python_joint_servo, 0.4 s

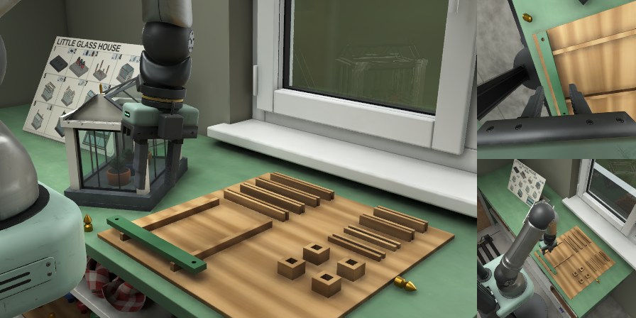R joints 12 31 29 136 -24 27 -44, 342 88 903, -15 3 -99, 97 -17 -15, 42. Torso joints 588. Camera -117 -582 1209, 66 68 -32, 72 -69 0
arm.servo_j([0.216, 0.534, 0.506, 2.379, -0.421, 0.463, -0.761])
arm.gripper.move(0.042)
torso.move(0.588)

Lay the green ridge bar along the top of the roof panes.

arm.servo_j([-0.094, 0.587, 0.049, 2.539, -0.780, 0.033, -0.651])
